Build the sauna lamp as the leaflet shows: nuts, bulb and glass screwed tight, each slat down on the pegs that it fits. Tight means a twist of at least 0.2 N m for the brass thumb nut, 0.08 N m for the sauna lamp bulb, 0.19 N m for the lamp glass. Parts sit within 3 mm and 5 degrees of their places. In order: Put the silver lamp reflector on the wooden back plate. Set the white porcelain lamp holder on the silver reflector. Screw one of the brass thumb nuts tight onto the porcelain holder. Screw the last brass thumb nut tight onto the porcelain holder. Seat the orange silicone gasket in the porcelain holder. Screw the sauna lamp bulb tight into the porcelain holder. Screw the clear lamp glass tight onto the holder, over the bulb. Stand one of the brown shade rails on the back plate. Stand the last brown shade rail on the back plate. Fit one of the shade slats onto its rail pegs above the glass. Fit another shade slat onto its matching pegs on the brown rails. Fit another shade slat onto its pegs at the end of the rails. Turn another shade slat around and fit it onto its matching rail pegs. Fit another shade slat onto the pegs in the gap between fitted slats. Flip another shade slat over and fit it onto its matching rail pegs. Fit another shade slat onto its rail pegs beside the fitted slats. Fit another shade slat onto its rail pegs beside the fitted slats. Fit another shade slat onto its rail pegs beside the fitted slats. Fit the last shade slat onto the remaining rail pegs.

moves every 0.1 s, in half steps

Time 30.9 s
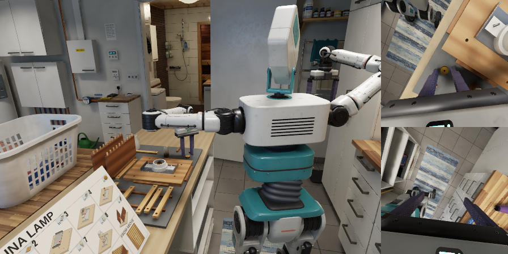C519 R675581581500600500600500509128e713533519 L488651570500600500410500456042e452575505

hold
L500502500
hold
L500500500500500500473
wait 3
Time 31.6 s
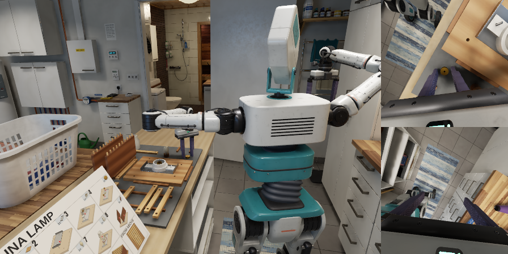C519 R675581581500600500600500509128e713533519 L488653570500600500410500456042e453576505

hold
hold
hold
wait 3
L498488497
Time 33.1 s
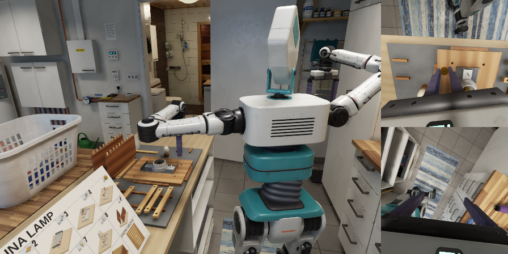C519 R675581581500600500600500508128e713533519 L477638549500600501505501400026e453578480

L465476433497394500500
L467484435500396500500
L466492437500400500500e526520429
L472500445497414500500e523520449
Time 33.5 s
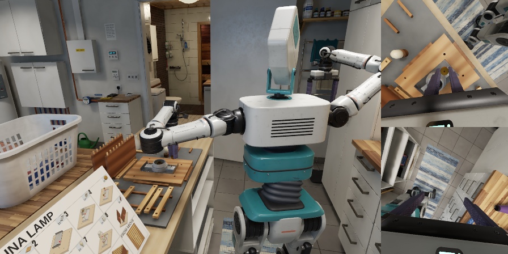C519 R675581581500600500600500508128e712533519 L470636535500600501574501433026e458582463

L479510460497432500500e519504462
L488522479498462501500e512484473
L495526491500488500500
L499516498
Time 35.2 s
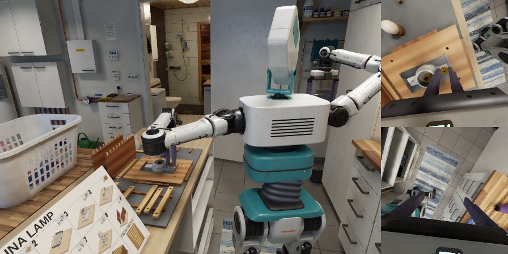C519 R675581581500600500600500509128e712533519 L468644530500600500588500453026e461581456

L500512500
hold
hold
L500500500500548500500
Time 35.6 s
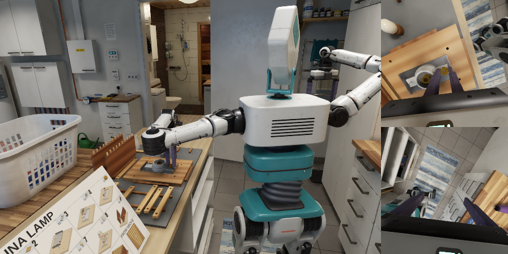C519 R675581581500600500600500509128e712533519 L468645530500600500586500448026e461581456

L500500500500598500500e500498500
L500502500500612500500
L500502500500612500500e500500500
L500500500500614500500
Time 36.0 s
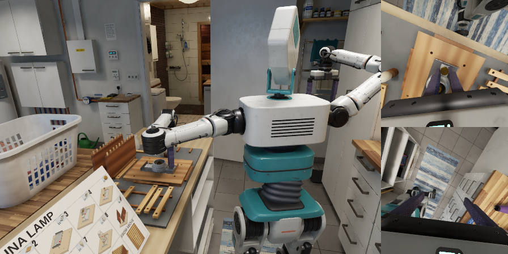C519 R675581581500600500600500508128e712533519 L468645530500600500516500401026e461580456

L500500500500614500500e502504499
L500500500500614500500
L500502500500614500500e500498500
L500500500500612500500
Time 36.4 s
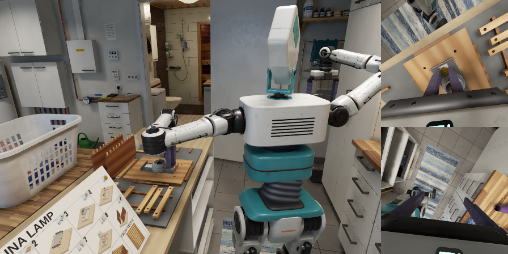C519 R675581581500600500600500508128e713533519 L468645530500600500434500424026e461580455

L500500500500614500500e500498497
L500500500500614500500
L500500500500614500500e501504502
L500500500500614500500
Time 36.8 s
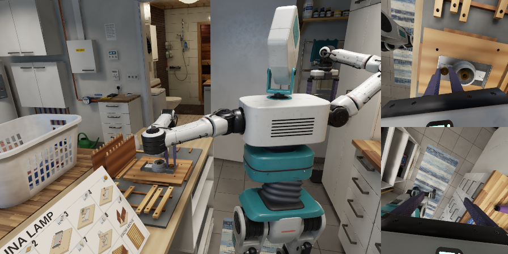C519 R675581581500600500600500509128e712533519 L468645530500600500400500502026e462580455

L500500500500614500500
L500500500500614500500e500500503
L500500500500614500500
L500500500500612500500e500502503
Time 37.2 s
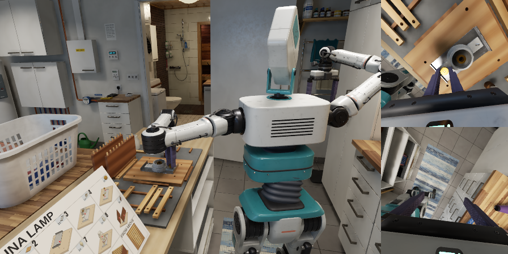C519 R675581581500600500600500508128e712533519 L468645530500600500438500579026e462579455

L500500500500612500500
L500500500500614500500e500500503
L500500500498614501500
L500500500500614500500e500500503
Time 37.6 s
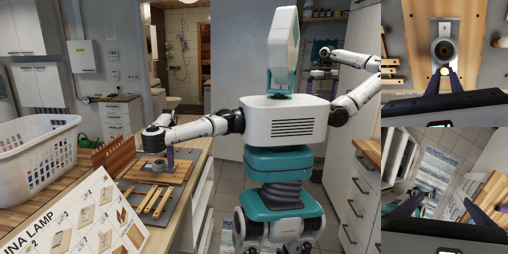C519 R675581581500600500600500509128e712533519 L468645530500600500521500598026e461579455

L500500500500614500500
L500500500498614501500e498500501
L500500500498614501500
L500500500498614501500
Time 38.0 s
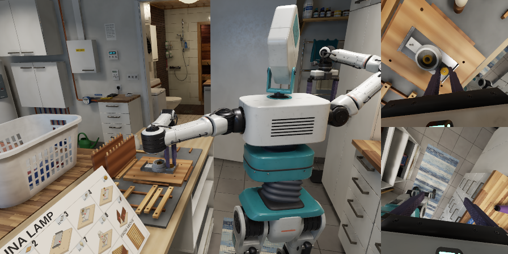C519 R675581581500600500600500509128e713533519 L468645530500600500589500546026e461578455

L500500500498606501500e498502501
L500500500498564501500
L500500500498522501500
hold
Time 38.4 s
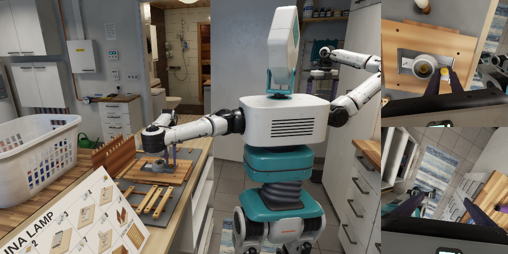C519 R675581581500600500600500508128e712533519 L468645530500600499600500508026e461579456

hold
L500500500500500500514
L500500500500500500505
hold
hold
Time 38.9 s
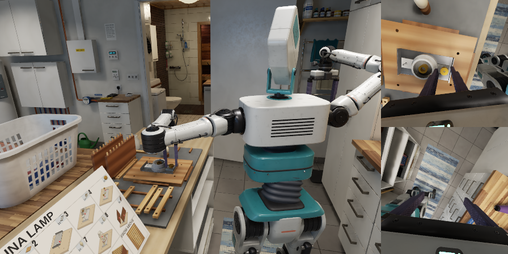C519 R675581581500600500600500509128e712533519 L468645530500600499600500508039e461579456

hold
hold
L500500500500492500500
L500500500500452500500
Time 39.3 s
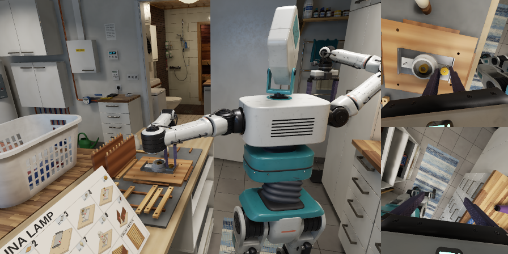C519 R675581581500600500600500509128e712533519 L468645530500600499599500510031e461579456

L500500500500410500500
L500500500500392500500e500502497
L500500500501388502500
L500500500500388500500e502506499
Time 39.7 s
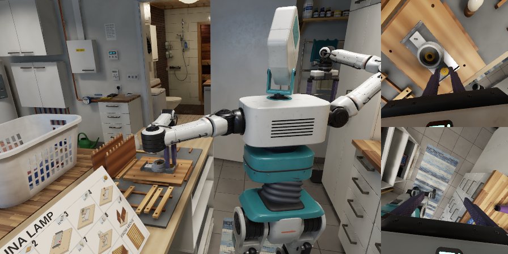C519 R675581581500600500600500508128e712533519 L468645530500600500564501577031e461578456

L500500500502388499500
L500502500500388500500e500504497
L502502499500388500500
L501498502500388500500
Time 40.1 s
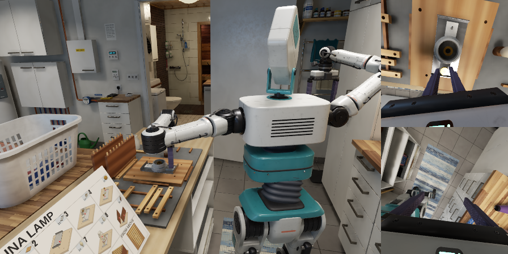C519 R675581581500600500600500508128e712533519 L468645530500600500483500599031e461579455

L500500500500388500500e500500497
L500500500501388502500
L500500500501388502500e502506499
L500500500500388500500
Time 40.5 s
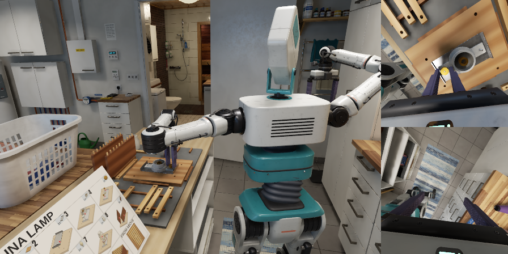C519 R675581581500600500600500509128e712533519 L468645530499600500414499551031e461579455

L500500500502388499500e502504499
L500500500500388500500
L500500500500388500500e500504500
L500500500500388500500
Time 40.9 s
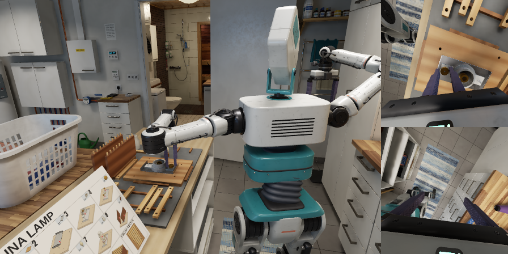C519 R675581581500600500600500509128e712533519 L468645530500600500406500467031e461580455

L500500500500388500500e500506497
L500500500501388502500
L500500500501388502500
L500500500500388500500e500504503
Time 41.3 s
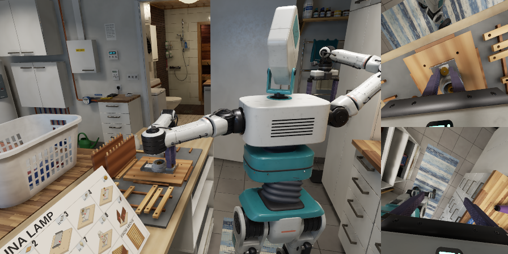C519 R675581581500600500600500509128e712533519 L468645530499600500464500407031e462580455

L500500500500388500500
L500500500500388500500
L500500500500396500500e499502498
L500500500500436500500
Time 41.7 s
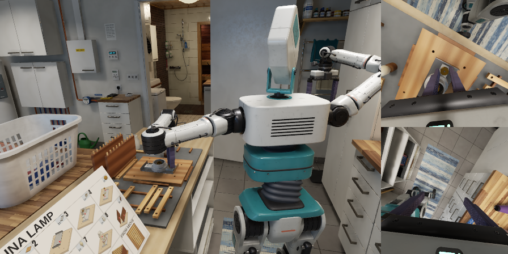C519 R675581581500600500600500508128e712533519 L468645530499600500546500411031e461580455

L500500500500478500500
hold
hold
L500500500500502500484
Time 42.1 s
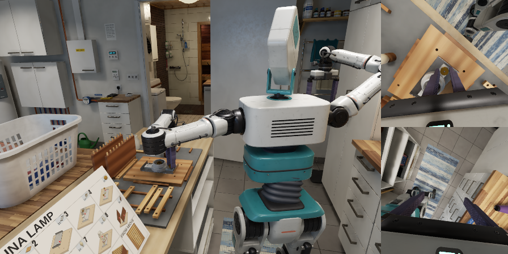C519 R675581581500600500600500509128e712533519 L468645530499600500554500416031e461580456

hold
hold
hold
L500500500500508500500
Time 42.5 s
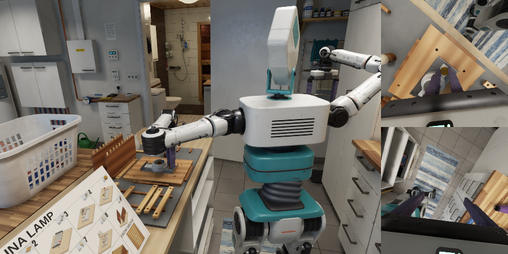C519 R675581581500600500600500509128e712533519 L468645530499600500553500415024e461580455

L500500500500548500500
L500500500500590500500e501504502
L500500500500608500500
L500500500500612500500
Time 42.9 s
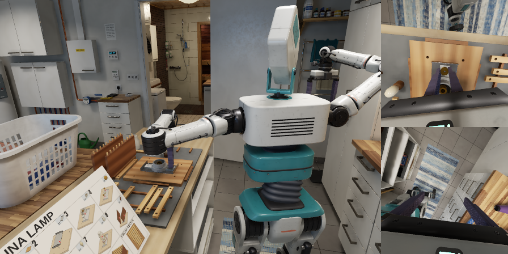C519 R675581581500600500600500509128e713533519 L468645530499600500488500401024e462580455

L500500500500614500500e501502502
L500500500500612500500
L500500500500612500500
L500500500498614501500e498498501
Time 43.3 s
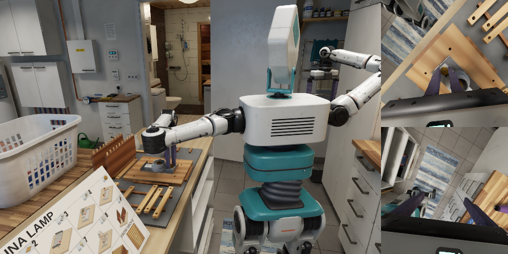C519 R675581581500600500600500509128e713533519 L468645530500600501416500445024e462579455

L500500500498612501500
L500500500498612501500e498500501
L500500500500612500500
L500500500500612500500e500498500
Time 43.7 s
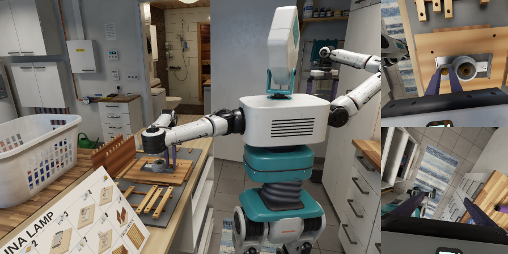C519 R675581581500600500600500508128e712533519 L468645530500600501404500528024e462579455

L500500500498614501500
L500500500498614501500e498500504
L500500500500612500500
L500500500500612500500e500500500
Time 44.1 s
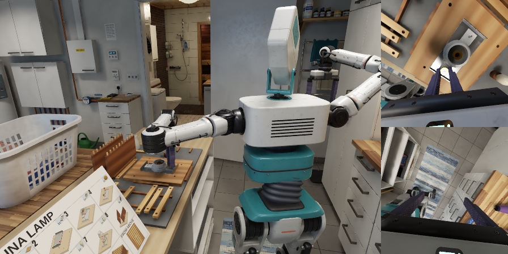C519 R675581581500600500600500509128e712533519 L468645530500600500460500592024e461579455

L500498500500612500500
L500498500500612500500e501504504
L500498500500612500500
L500498500500612500500e498494504
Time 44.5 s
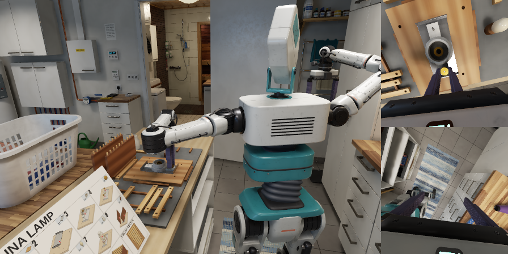C519 R675581581500600500600500509128e713532519 L468645530500600500544500590024e462579455

L500498500498612501500
L500498500498612501500e500504503
L500498500500614500500
L500498500500606500500
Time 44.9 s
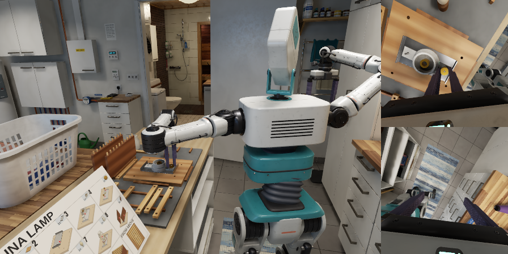C519 R675581581500600500600500509128e712533519 L468645530500600500597500525024e461578455

L500498500498564501500
L500498500498522501500
hold
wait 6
L502496499500500500515
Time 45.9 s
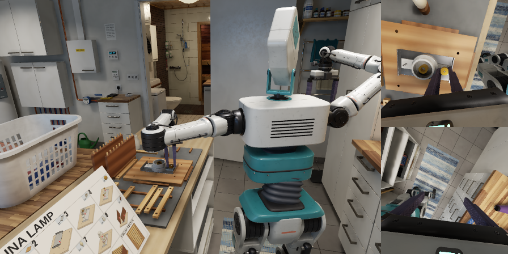C519 R675581581500600500600500509128e712533519 L468645530500600500600500506024e461577456

L502496499500500500506e502508496
hold
hold
hold
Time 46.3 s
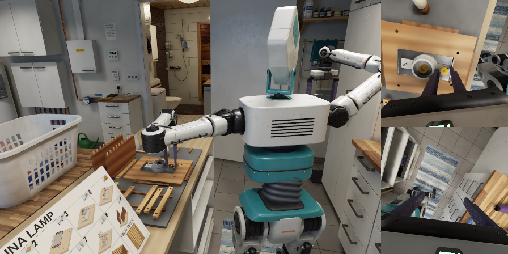C519 R675581581500600500600500509128e712533519 L468645530500600500600500506030e461578455

hold
L499502498500474500500
L499502498500428500500
L500500500500398500500e500504497
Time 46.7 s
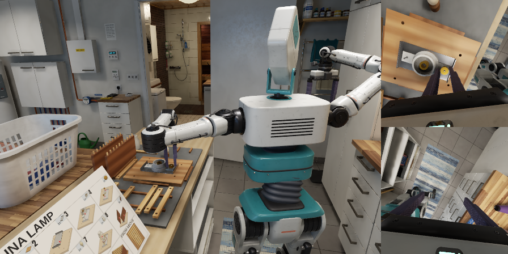C519 R675581581500600500600500509128e712533519 L468645530500600500595500532030e461578455

L501500502500388500500
L500500500500388500500e500502500
L500500500500388500500
L500500500500388500500e502504499
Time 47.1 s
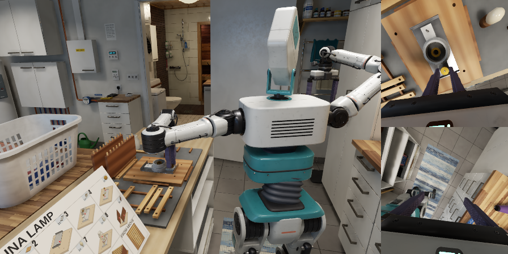C519 R675581581500600500600500509128e712533519 L468645530500600500538500593030e461578455

L500500500500388500500
L498500501500388500500e500502497
L500500500500388500500
L500500500501388502500e502502499
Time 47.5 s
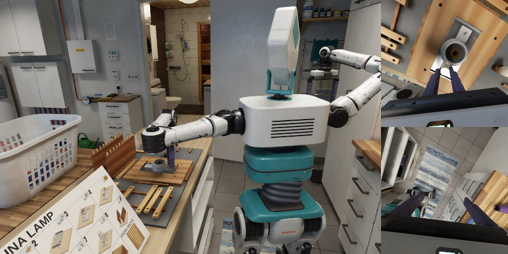C519 R675581581500600500600500509128e712533519 L468645530500600500454500589030e461578455

L500500500501388502500
L500500500502388499500e503508500
L500500500502388499500
L500500500500388500500
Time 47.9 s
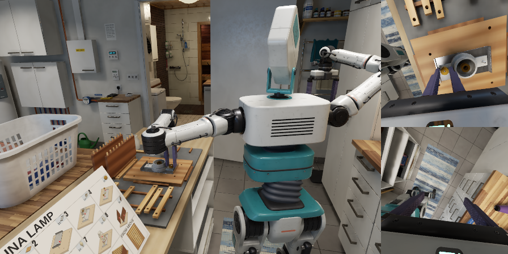C519 R675581581500600500600500509128e713533519 L468645530500600501402500522030e462579455

L500500500500388500500e500504503
L501500502500388500500
L500500500500388500500e500504500
L500500500500388500500
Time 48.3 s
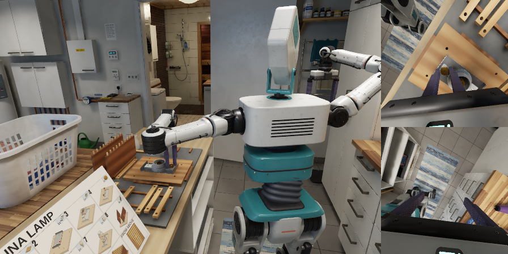C519 R675581581500600500600500509128e712533519 L468645530500600500420500440030e462580455

L500500500500388500500e500502500
L500500500500388500500
L500500500500388500500e500502503
L500500500500388500500
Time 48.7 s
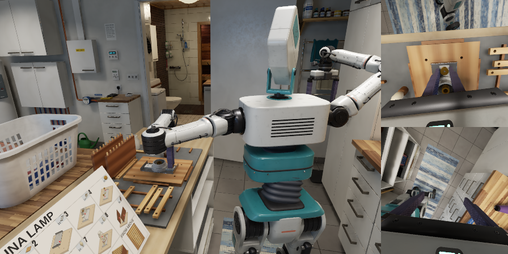C519 R675581581500600500600500509128e712533519 L468645530500600500495500400030e462580455

L500500500500388500500e500502503
L500500500498414501500
L500500500498460501500
L500500500500490500500
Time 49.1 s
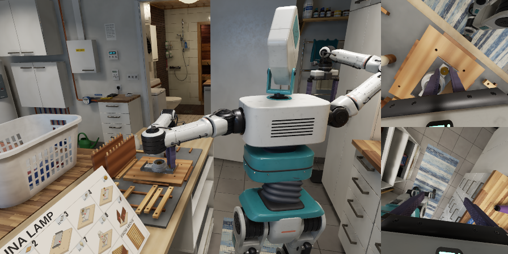C519 R675581581500600500600500509128e712533519 L468645530499600500553500415030e461580456

hold
hold
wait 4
L500502500500500500485
hold
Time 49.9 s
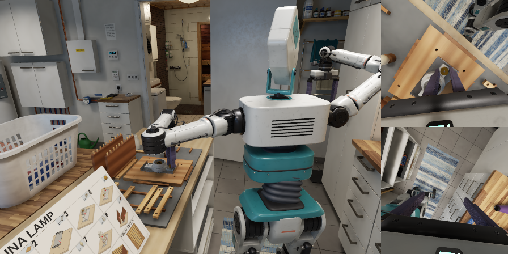C519 R675581581500600500600500509128e712533519 L468645530500600500553500415030e461580455

hold
hold
hold
hold
L499500498500526500500e502506499
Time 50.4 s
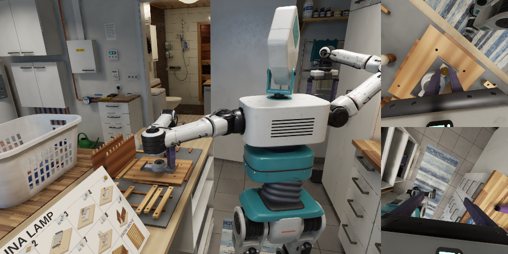C519 R675581581500600500600500509128e712533519 L468645530499600500553500415026e461580455

L499500498500572500500
L500500500500602500500e500498500
L500500500500610500500
L500500500500612500500e501504502
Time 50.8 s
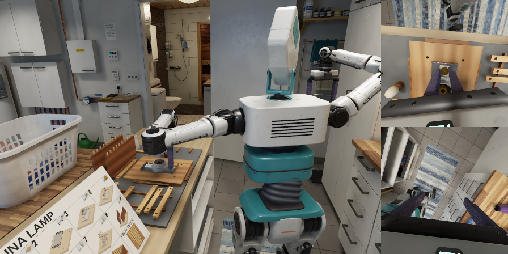C519 R675581581500600500600500508128e712533519 L468645530500600500487500401026e462580455

L500500500500612500500
L500500500500612500500
L500500500500612500500e500500500
L500498500498612501500
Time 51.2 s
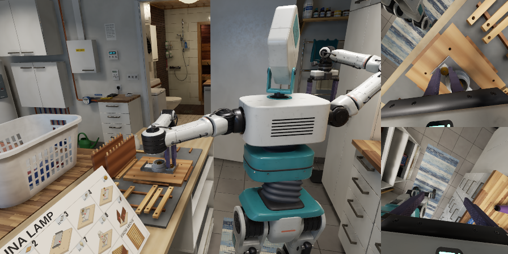C519 R675581581500600500600500509128e712533519 L468645530500600501416500445026e462580455

L500498500498612501500e498500501
L500498500500612500500
L500498500500612500500e500500497
L500498500500612500500
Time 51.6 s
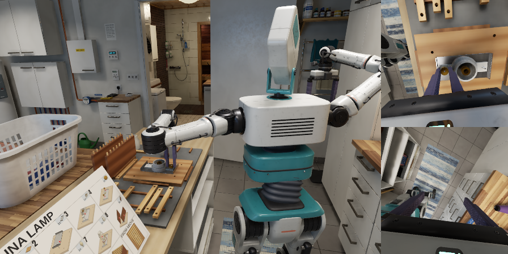C519 R675581581500600500600500509128e712533519 L468645530500600500404500528026e462579455

L500498500500612500500e500498500
L500498500500612500500
L500498500500614500500e500498503
L500498500500614500500
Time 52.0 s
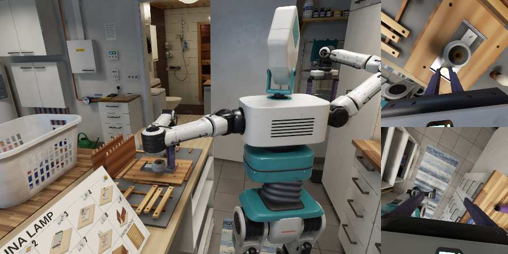C519 R675581581500600500600500509128e712533519 L468645530500600500460500592026e462579455

L500498500500612500500e500500500
L502498499500612500500
L502498499500612500500e500500500
L502498499498612501500
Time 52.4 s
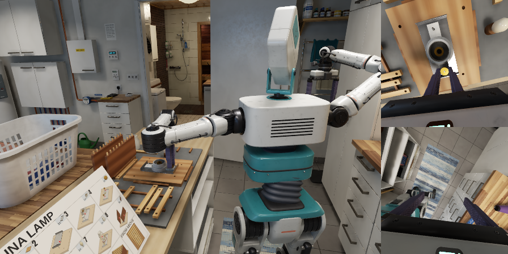C519 R675581581500600500600500508128e712533519 L468645530500600500544500590026e461578455

L502498499498612501500e498500501
L502498499500612500500
L502498499498612501500e500504503
L500498500498586501500
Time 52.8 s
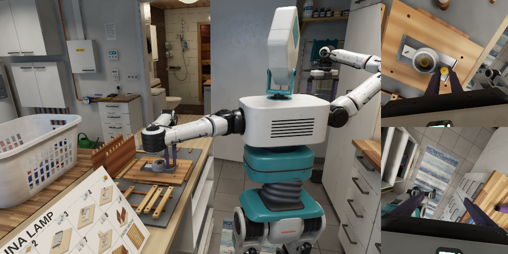C519 R675581581500600500600500509128e712533519 L468645529500600499597500526025e461578455

L498498504502542499500
L498498504502512499500
hold
hold
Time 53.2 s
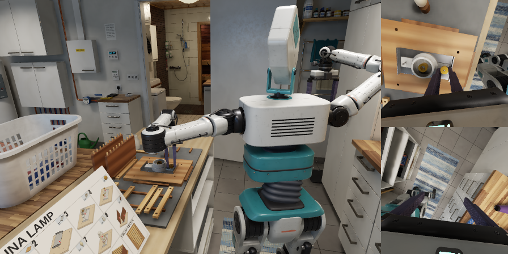C519 R675581581500600500600500509128e713533519 L468645530500600499600500507024e461578455

L498500504501500502514
L498500504501500502506
hold
hold
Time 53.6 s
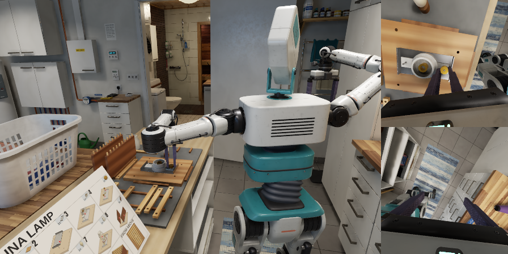C519 R675581581500600500600500509128e713533519 L468645530500600499600500507028e461578455

hold
hold
hold
hold
L500500500500474500500
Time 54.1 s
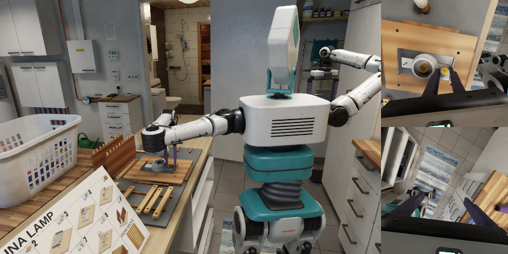C519 R675581581500600500600500509128e713533519 L468645530499600500600501510030e461578455

L500500500500428500500
L500500500502398499500e502502499
L500498500502390499500
L500498500500388500500e500506500
